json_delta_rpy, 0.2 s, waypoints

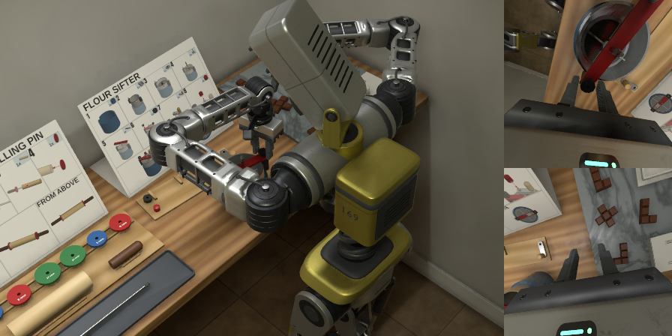R 465 -251 190, 34 -3 -94, -7 -100 0, 36. L 341 -49 144, 0 0 -100, 98 18 0, 33. Base. Camera -673 900 1475, 53 -47 -71, -71 -71 -6

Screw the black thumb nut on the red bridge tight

{"right": {"position": {"x": -0.2, "y": 0.0, "z": 0.2}}, "left": {"position": {"x": 0.0, "y": 0.0, "z": 1.0}, "rotation": {"roll": 0.0, "pitch": 0.0, "yaw": 6.8}}}
